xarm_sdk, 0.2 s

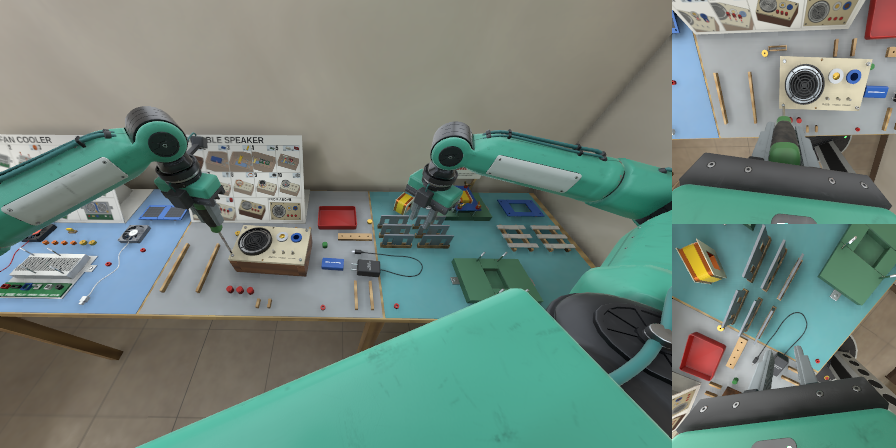R 424 -373 188, 0 0 -100, -94 -34 0, 30. L 566 126 233, 2 -1 -100, -54 -84 -1, 29. Base. Head -20 49. Camera 128 -28 623, 62 -23 -75, -34 -94 0
right.set_servo_cartesian([424.1, -373.2, 188.2, 179.8, 0.3, -70.2])
right.set_gripper_position(231)
left.set_servo_cartesian([566.1, 125.6, 233.3, -179.5, -1.3, -33.0])
left.set_gripper_position(222)
base.move(0.0, 0.0, 0.0)
head.move(-20.1, 48.7)

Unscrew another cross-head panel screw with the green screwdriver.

right.set_servo_cartesian([424.2, -373.4, 187.9, 179.8, 0.3, -70.2])
left.set_servo_cartesian([565.5, 124.8, 233.5, -179.8, -0.8, -61.7])
left.set_gripper_position(0)
base.move(0.0, -0.2, 0.0)
head.move(-20.2, 48.7)
